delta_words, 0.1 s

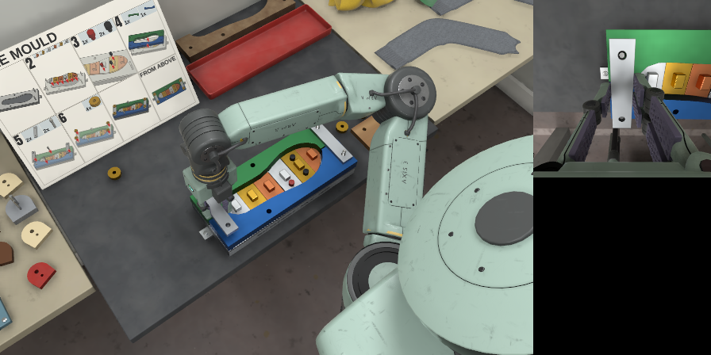R -89 940 474, 0 100 0, 80 0 60, 28. Base. Camera 1038, 1 87 50, 100 -2 0

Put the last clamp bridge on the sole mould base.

R right 1 down 2 close 13 B500500500
